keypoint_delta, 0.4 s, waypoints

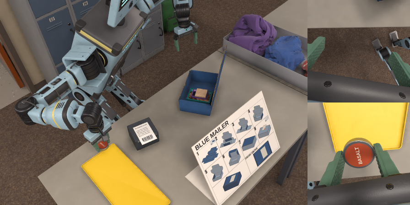R -330 1069 799, -1 100 0, -66 0 -75, 50. L 92 1016 1424, 7 99 -12, -88 0 -48, 110. Base. Camera 1188, -7 72 70, 100 9 0

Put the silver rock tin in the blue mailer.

R631489558490499498512500505 L500501500501499500501499500 B500500500
